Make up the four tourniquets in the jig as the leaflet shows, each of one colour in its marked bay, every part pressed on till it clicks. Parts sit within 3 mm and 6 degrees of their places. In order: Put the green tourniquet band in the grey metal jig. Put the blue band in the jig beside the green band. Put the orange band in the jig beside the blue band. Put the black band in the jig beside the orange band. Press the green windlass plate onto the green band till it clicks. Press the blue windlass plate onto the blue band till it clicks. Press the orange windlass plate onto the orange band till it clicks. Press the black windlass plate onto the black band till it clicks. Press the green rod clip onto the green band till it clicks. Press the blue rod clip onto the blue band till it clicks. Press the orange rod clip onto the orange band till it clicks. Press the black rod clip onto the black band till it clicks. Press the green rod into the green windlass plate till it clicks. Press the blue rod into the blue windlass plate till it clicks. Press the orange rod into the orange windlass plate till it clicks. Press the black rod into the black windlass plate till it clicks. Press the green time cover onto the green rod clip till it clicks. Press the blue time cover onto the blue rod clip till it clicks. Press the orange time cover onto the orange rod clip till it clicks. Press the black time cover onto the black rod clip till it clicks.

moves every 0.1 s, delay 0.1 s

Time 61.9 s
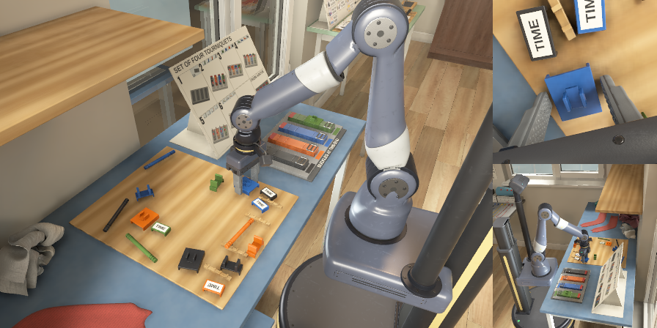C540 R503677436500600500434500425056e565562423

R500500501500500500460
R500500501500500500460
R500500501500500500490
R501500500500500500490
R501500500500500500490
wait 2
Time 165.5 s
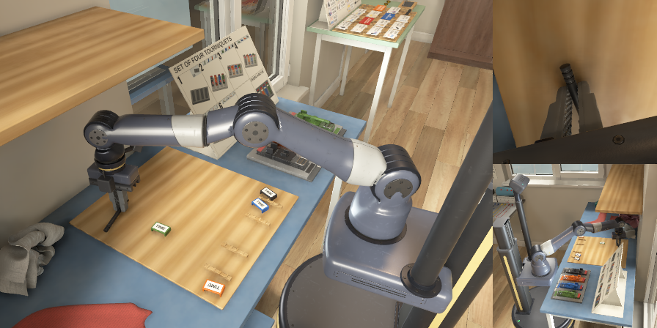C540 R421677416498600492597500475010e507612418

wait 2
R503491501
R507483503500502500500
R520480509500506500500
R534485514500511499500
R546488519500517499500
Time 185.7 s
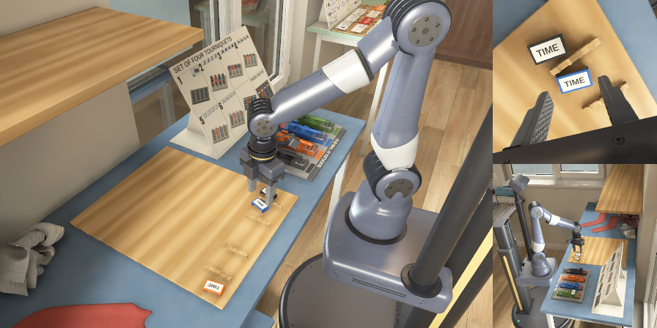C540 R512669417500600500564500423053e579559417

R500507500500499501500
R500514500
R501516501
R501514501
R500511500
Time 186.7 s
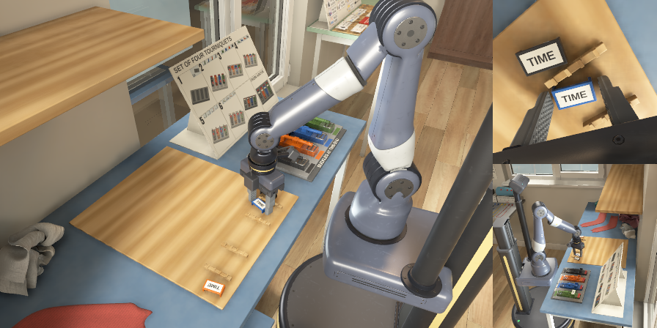C540 R512677417500600500565500424053e573560417

R500500500500500500460
R500500500500500500460
R500500500500500500460
R500500500500500500490
R501500501500500500490
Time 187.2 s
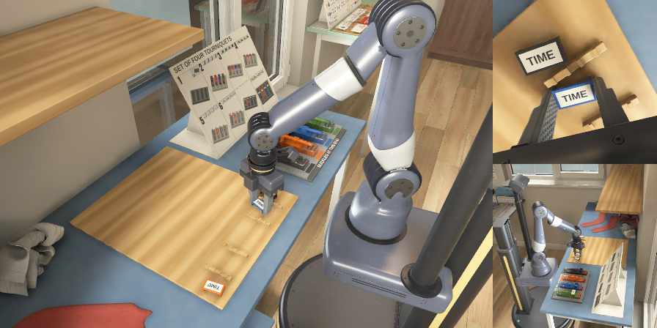C540 R511677417500600500565500424042e573560417

R501500501499500500490
hold
R500500500500500500500
hold
hold
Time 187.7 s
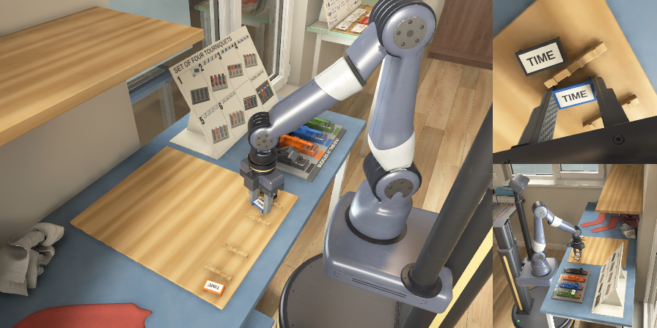C540 R512677417500600500565500424042e573560417

hold
R500491500
R501481501
R503471508500502500500
R506467517500505500500
R511475533500510500500
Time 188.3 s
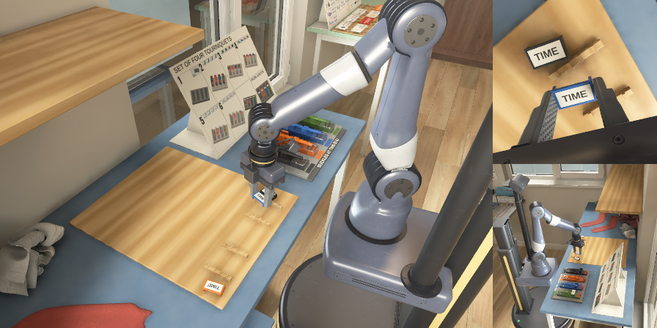C540 R512670418500600500564500423042e579559417

R516487547500516499500
R518494554500521499500
R519497557501523500500
R520498556501525500500
R520498557501527499500
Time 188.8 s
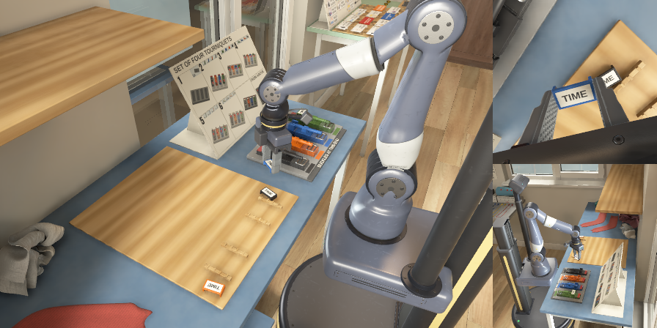C540 R522662445499600499532499405042e588558418

R519498557501527499500
R519498556501527499500
R519498556501527499500
R519499556501526499500
R519499556501525499500
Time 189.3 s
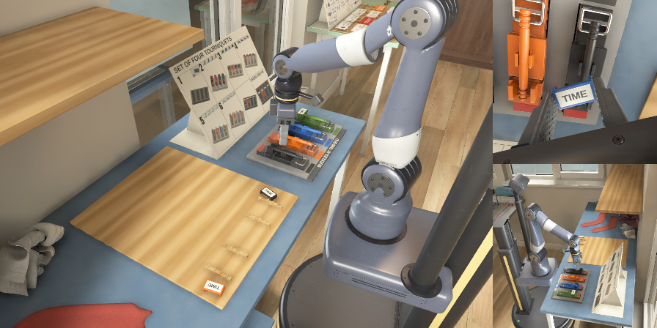C540 R533660475499600499482499402042e583559425

R518499554501522499500
R516501547501518500500
R513503539501514500500
R508506526501508500500
R504509514500504499500
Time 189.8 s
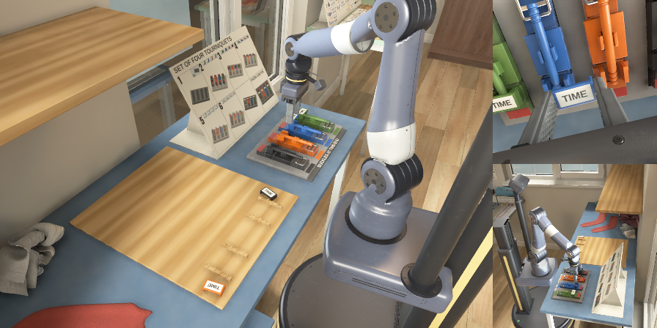C540 R541661499499600499451499413042e579561436

R502506506
hold
hold
R500500499
hold
hold
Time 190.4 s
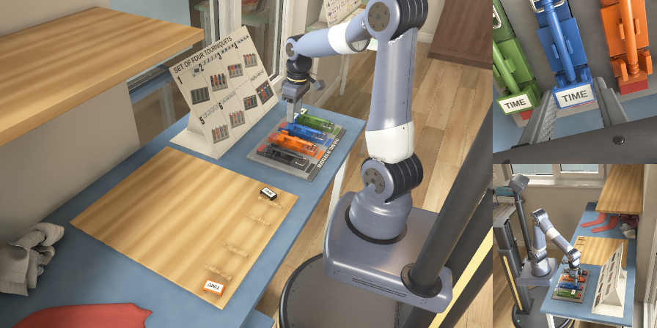C540 R542663502500600500448500415042e578562439

R500504501
R501508501
R501509501
R500508500
R500508500
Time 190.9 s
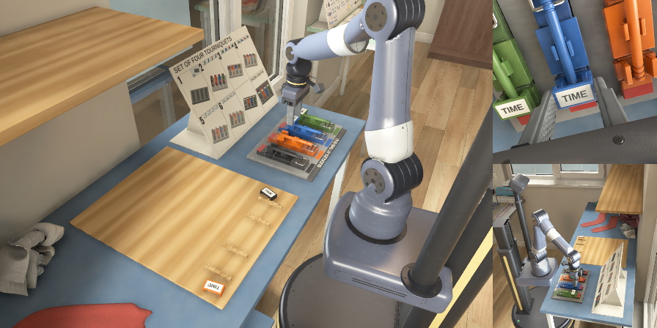C540 R542667503500600499448500415042e577563441

R500508500
R500507500
R500505500
R500500500
R500495500500500500500
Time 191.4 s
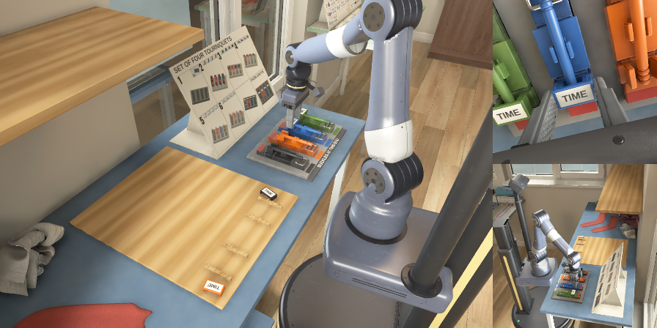C540 R542669503500600500448500415042e577563442

R501494500
hold
hold
hold
R499502500
R499504500
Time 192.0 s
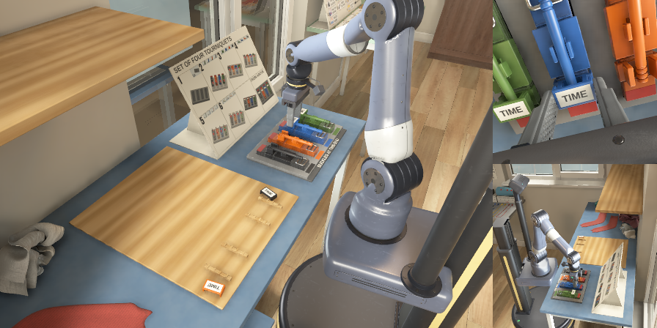C540 R542668503500600500448500415042e577563441

R500503499
R500501499500500500515
R500500500500500500511
hold
hold
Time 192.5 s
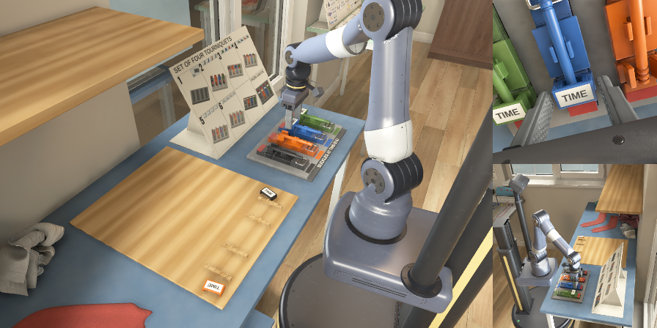C540 R542669503500600500448500415053e577563442

R500498499
R500490499
R499480497500499500500
R495475485500496500500
R490475471500493500500
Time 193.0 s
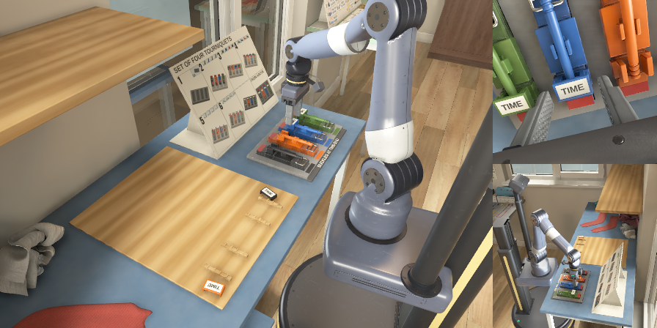C540 R541661500500600500450500413053e579561437

R484485456500489500500
R480497446500486500500
R479502441500483500500
R479503441499481501500
R479503441499479501500
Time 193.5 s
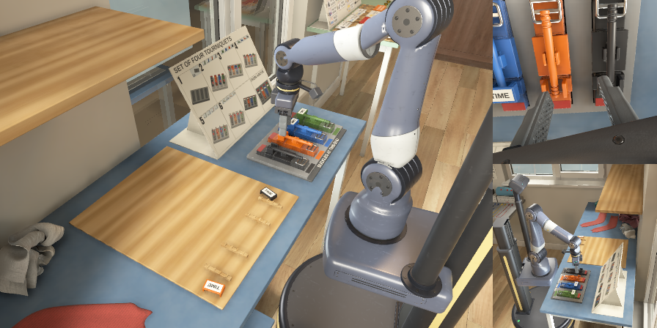C540 R530658472500600501476501403053e585559422

R478504440499478500500
R477504440499478500500
R477503440499477500500
R478503441499476501500
R479503441499476501500
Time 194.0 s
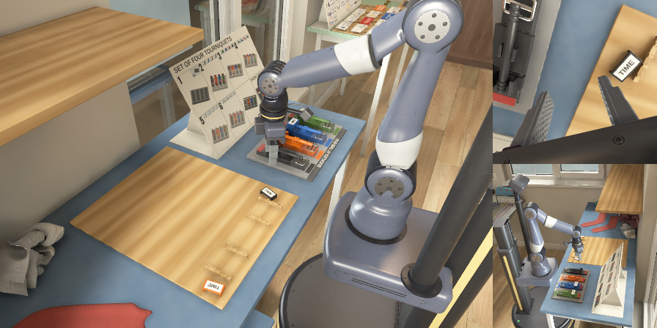C540 R517660439500600501519501402053e587558418

R479503442499476500500
R478503442499475500500
R478503442499476500500
R478503442499476500500
R478503441499477500500
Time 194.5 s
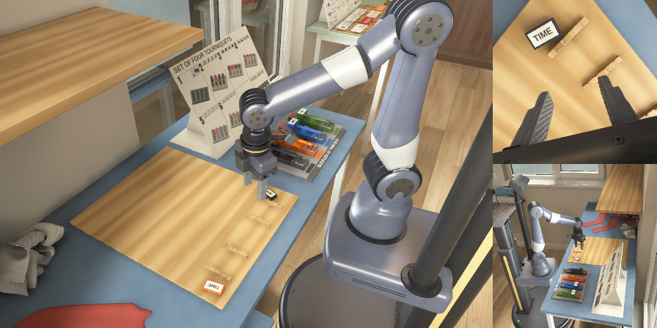C540 R506661411500600501556501417053e580559416

R478503441499478500500
R478503440499478500500
R478503441499479501500
R478503441499481501500
R479503443499483500500
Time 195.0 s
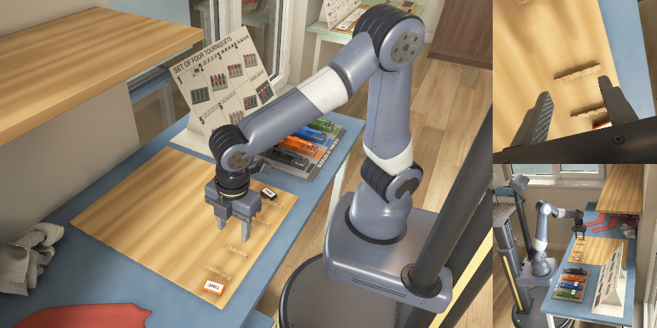C540 R494663379500600501585501447053e564563407

R481505448499486500500
R484507457499489500500
R490511473499493500500
R495513487
R498508495
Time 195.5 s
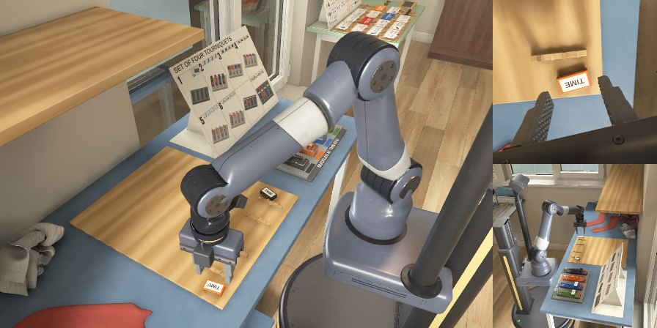C540 R485667357501600501594500465053e551570394

hold
hold
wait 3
R501500502
hold
hold
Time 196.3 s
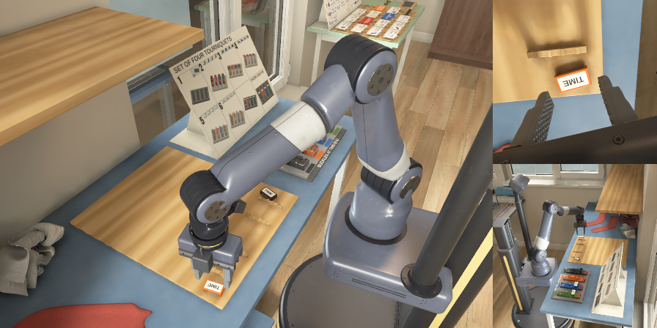C540 R485669356500600500594500465053e550571394

hold
R500506501
R500513501
R500515501
R501514501
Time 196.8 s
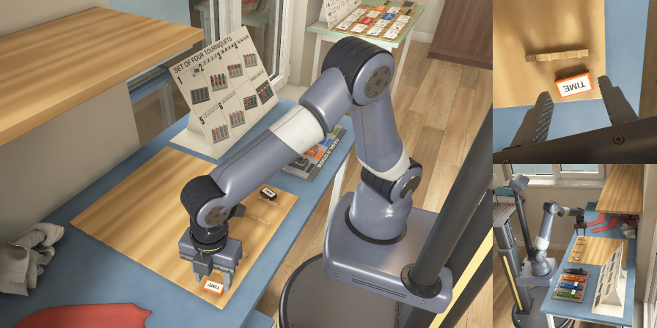C540 R485672356500600500594500465053e549572393

R500512501
R500508500
hold
hold
R501499501500499501460
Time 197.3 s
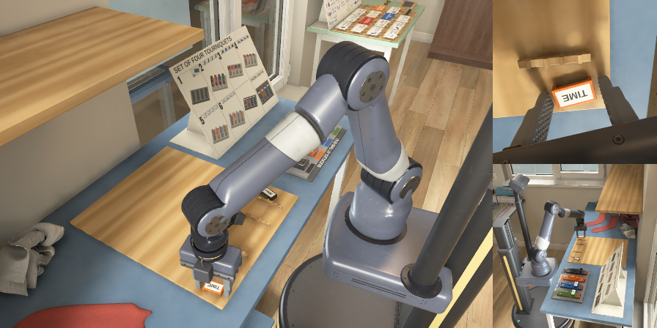C540 R485677356500600500594500465053e547573392

R501500501500499500460
R501500501500500500460
R500500501500500500460
R500500500500500500490
R500500500500500500490
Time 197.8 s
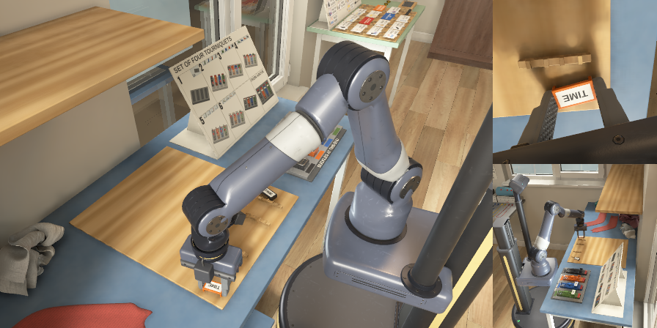C540 R485677356500600500594500466042e547573392

R501500501499500500490
hold
R501500501500500500500
hold
hold
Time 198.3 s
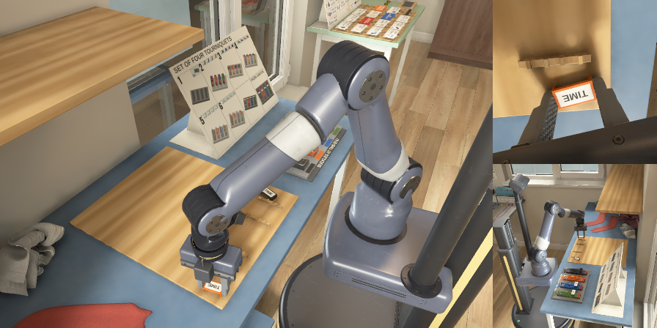C540 R485677356500600500594500466042e547573392

R501491503500501500500
R503483507500502500500
R507482520500505500500
R513486535500509500500
R516489547500514500500
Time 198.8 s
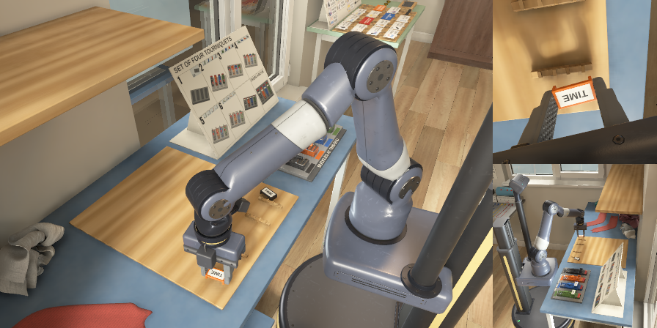C540 R488671365500600500591500458042e553569398

R519491554500518500500
R520494555500519500500
R520495556501521500500
R519495556501523500500
R520496558501524500500
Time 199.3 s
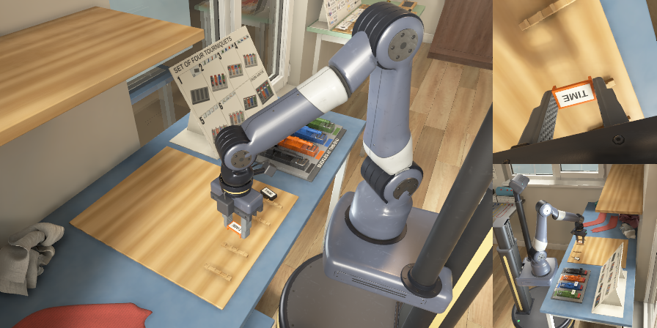C540 R497668391500600500572500431042e564562409

R520496558500525500500
R520496557500525499500
R520495557501525499500
R519495557501526500500
R519495558501526500500
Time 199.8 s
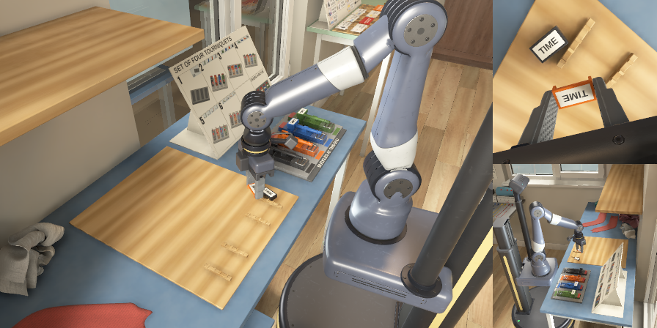C540 R509665422500600499532499405042e578559417

R519495557501525499500
R520495558501525499500
R520496556501524500500
R520496557501524500500
R519496557501522499500
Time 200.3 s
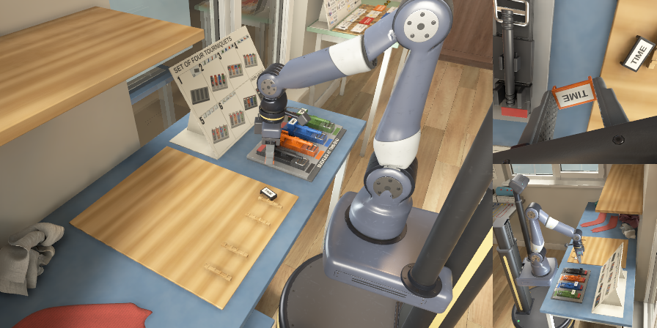C540 R522663456499600499481499402042e584559421

R518495556501520499500
R519495556501519499500
R517497550501515500500
R514499542501512500500
R509503528501507499500
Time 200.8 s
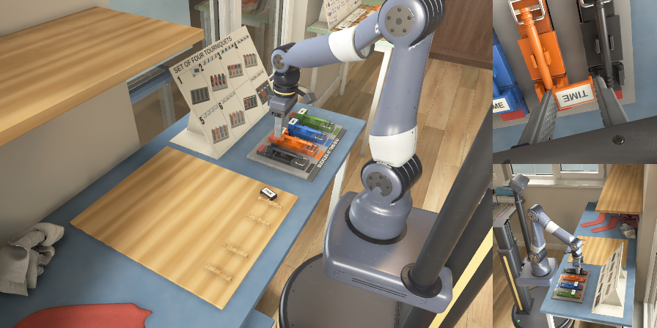C540 R531661481499600499453499412042e581559427

R505507517501504499500
hold
R500501502
hold
hold
hold
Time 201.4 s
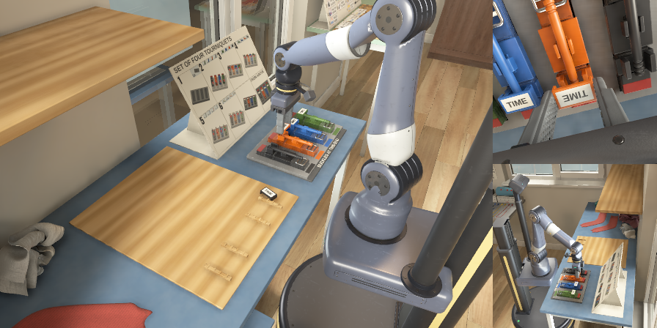C540 R533663487500600500448500414042e579560431

hold
R500500499
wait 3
R500504501
R500507501
R500509501
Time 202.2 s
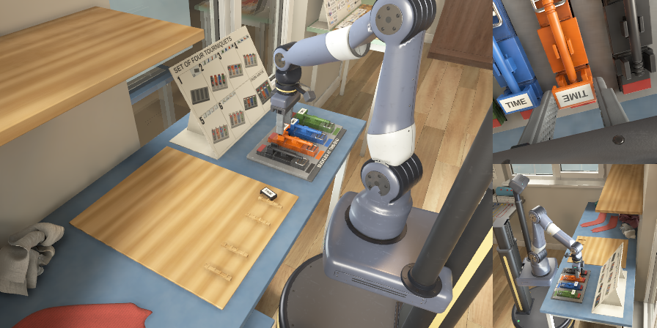C540 R533664487500600500448500414042e578560432

R500509500
R500509500
R500508500
R500506500
R500505500
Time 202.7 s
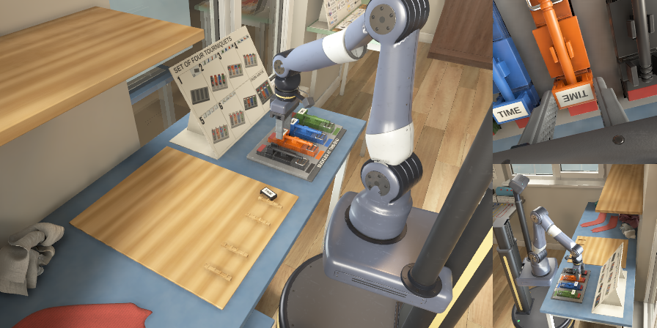C540 R533668487500600500448500414042e576561434

R500500500
R500495500
R500494500
hold
R501499500499500500500
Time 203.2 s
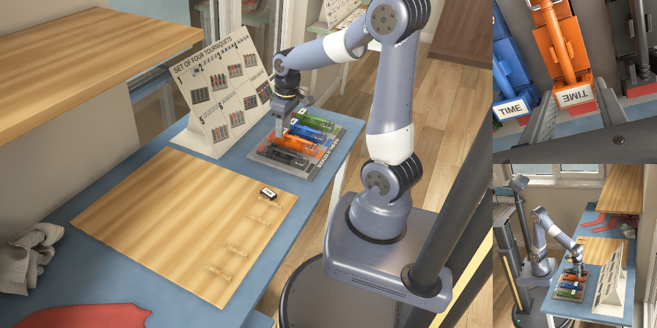C540 R532667487500600500448500414042e577561433

hold
hold
R500502500
R500504499
R500503499
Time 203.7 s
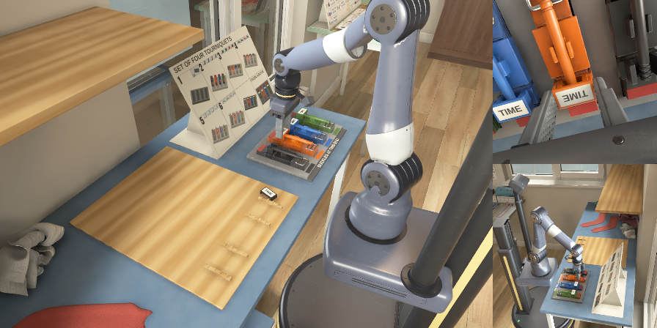C540 R532668487500600499448499414042e577561434

R500501499500500500514
R501500500500500500511
R501500500
hold
R500498500
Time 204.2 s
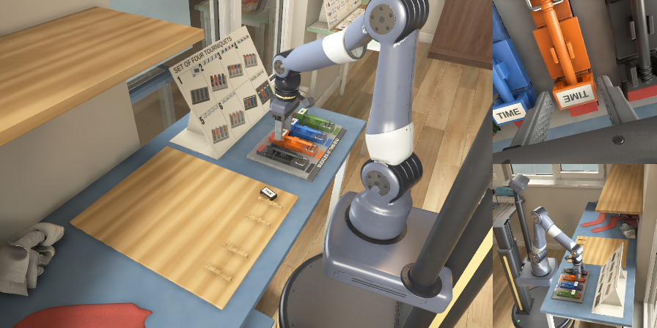C540 R533669487500600499448499414053e577561434

R500491499
R499483496500498500500
R497479484500492500500
R495481471500486500500
R492490460500478500500
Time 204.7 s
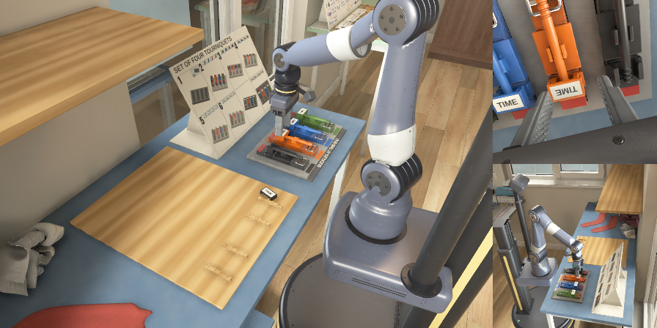C540 R531660480500600500458500409053e581559427

R491500454500471500500
R490505453500468500500
R490506456500467500500
R491505457499467500500
R492505457499468501500
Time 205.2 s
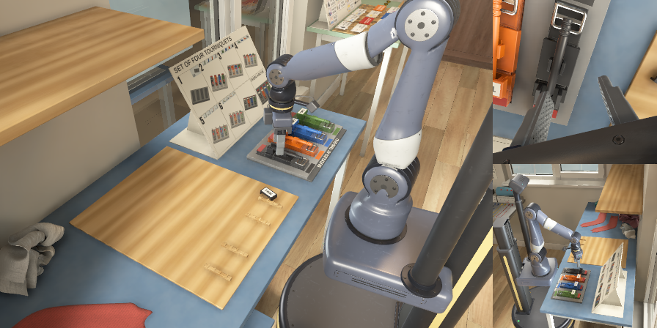C540 R525662456501600500516500401053e587558419

R491506455499468501500
R490506454499469500500
R490506457499474500500
R492508463499479500500
R495510474499487501500
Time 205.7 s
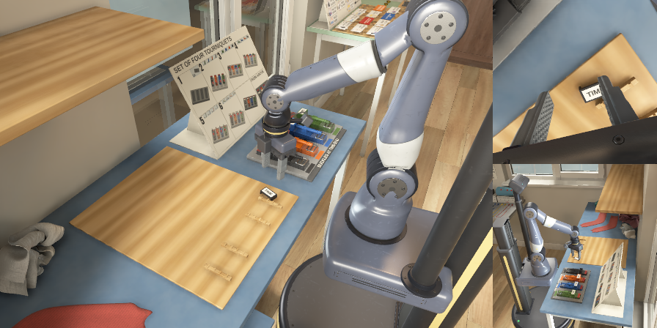C540 R520665434500600500560500420053e588558418

R497511486499494501500
R499507495
R500503499500499500500
hold
hold
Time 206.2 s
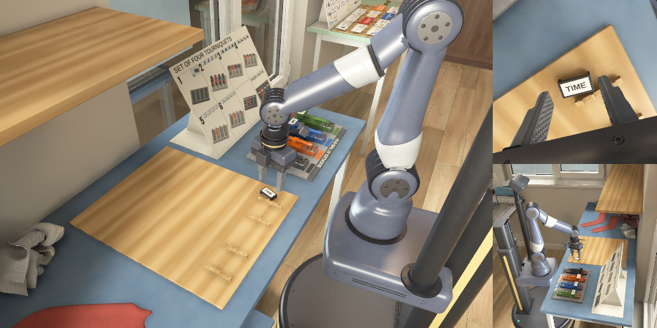C540 R519669429500600500568500426053e585558418

R500506500
R500513500
R500516501
R500515501
R500512500
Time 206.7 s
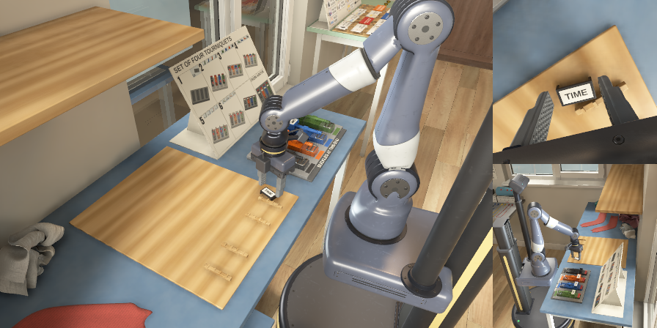C540 R519674429500600500568500426053e582559418

R500508500
hold
hold
R501500500499500500460
R501500500499500500460
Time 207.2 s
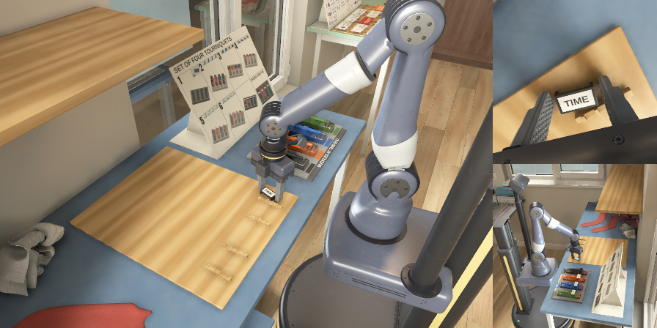C540 R519677429500600500568500426053e578559419

R501500501500500500460
R500500501500500500460
R500500500500500500490
R500500500500500500490
R501500500500500500490
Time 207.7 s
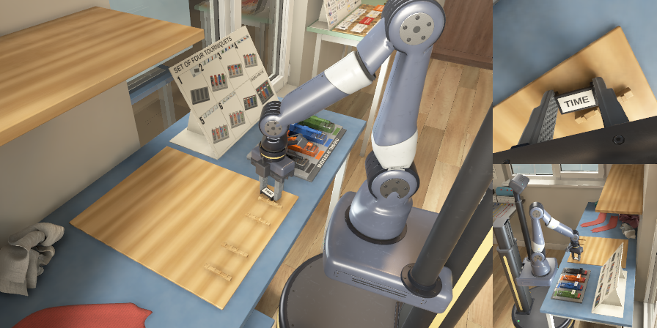C540 R519677429500600499568500426042e578559419

hold
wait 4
R500491501500501500500
R500482503500502500500
R501477512500508500500
R502476522500515500500
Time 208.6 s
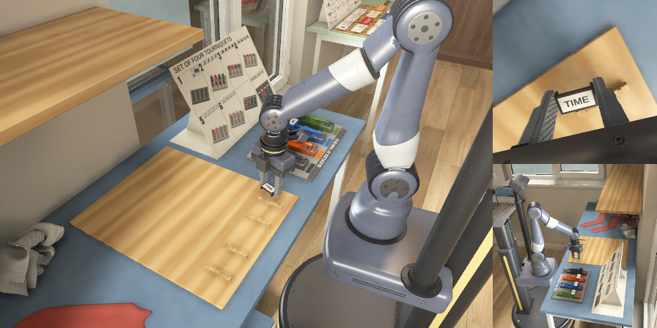C540 R519672430500600499565500424042e581559418

R503482529500523500500
R504489532501528500500
R504493532501530499500
R504494531500531499500
R503494529500531500500
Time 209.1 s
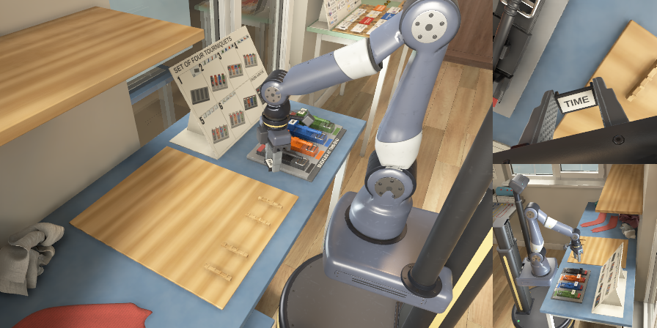C540 R521664447500600499517499401042e585558419

R503494529501531500500
R503494530501531500500
R503494531500530500500
R504496529500526500500
R503498526501521500500
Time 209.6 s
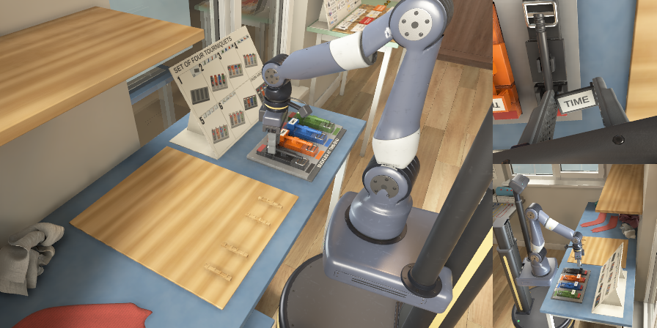C540 R523662462500600499465499406042e583559422

R502502519501514500500
R502506512500507500500
R501505506500503500500
hold
hold
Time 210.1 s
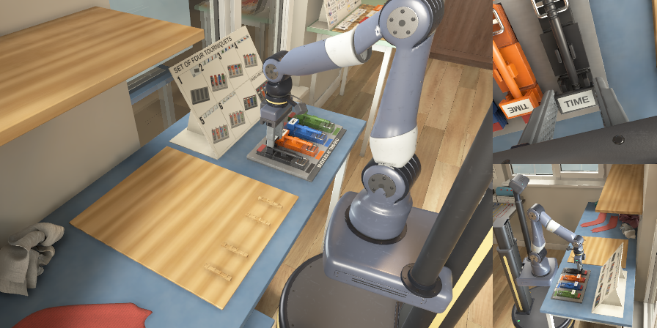C540 R524663470500600500448500415042e580559425

R500503500
R500507500500500499500
R500509500
R501509500
R501508500
R500508500
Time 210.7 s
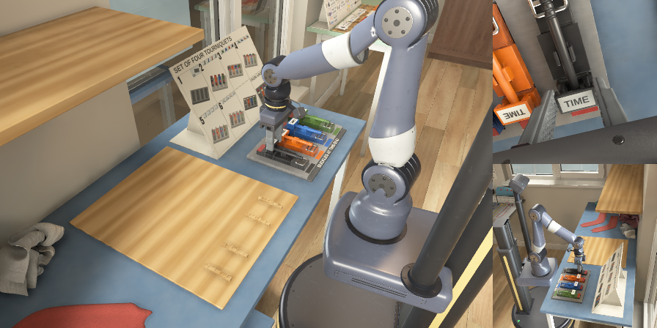C540 R524667470501600500448500415042e578560427

R500507500
R500505500
R500500500
R501495500
R501494500
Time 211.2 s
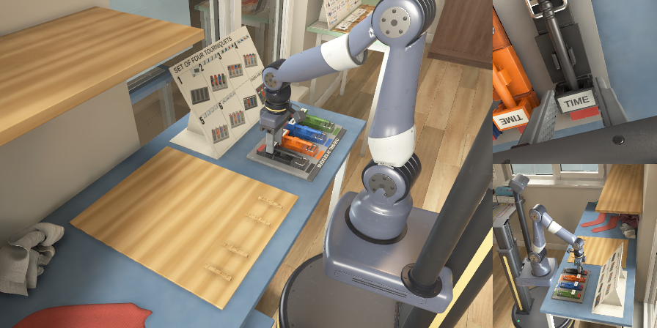C540 R524668470500600500448500415042e578560427

hold
hold
R500499500
hold
R500502500
R500504500
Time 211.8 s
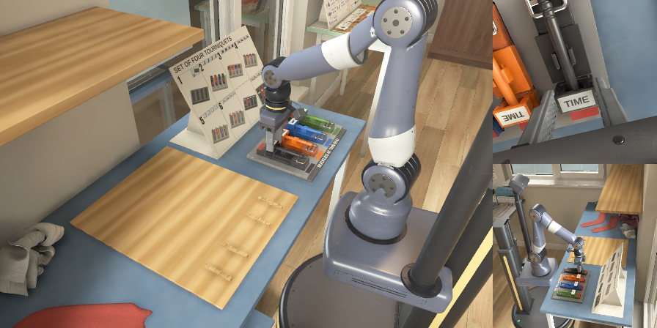C540 R524667470500600500448500415042e578560427

R500503500
R500501500500500500514
R500500500500500500509
hold
hold
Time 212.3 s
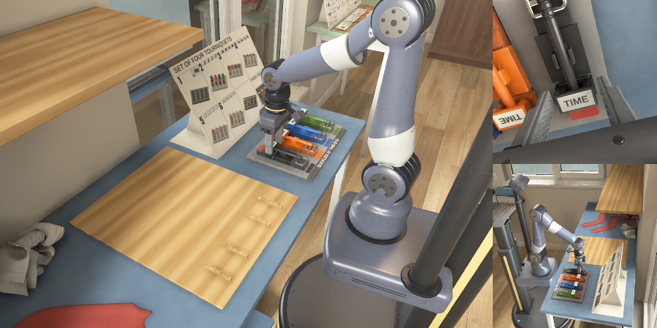C540 R524668470501600500448500415051e577560427

R501499501
R501493500
R501485500500500500534
R501477499
R502471498
R504467497
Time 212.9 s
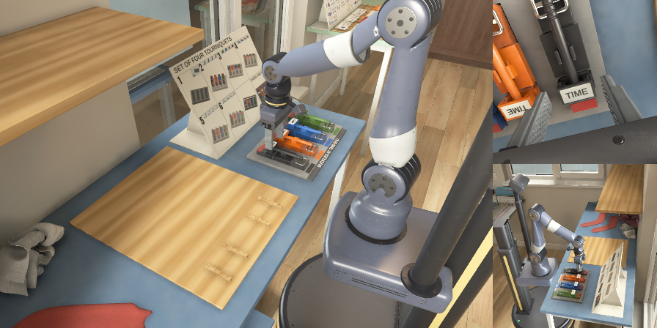C540 R524662469501600500448500415062e580559425

R507465496
R508466496
R507469495
R507475496
R506481497
